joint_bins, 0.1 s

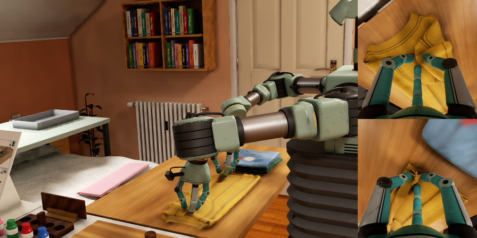R joints 87 32 -101 106 -133 91 51, 508 -128 25, 17 0 -98, -98 0 -17, 22, tips 0 -22 147, 15 8 147, -15 8 147. L joints 87 46 -101 117 -135 91 47, 473 209 28, 17 0 -98, 98 0 17, 21, tips 0 22 148, 15 -8 146, -15 -8 146. Torso joints 316. Base. Camera -105 1273 558, 48 -85 -21, -87 -49 -5

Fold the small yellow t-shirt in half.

128 128 128 128 128 128 128 33 128 128 128 128 128 128 128 128 128 128 128 128 128 128 128 128 32 128 128 128 128 128 128 128 128 128 128 128 128 128
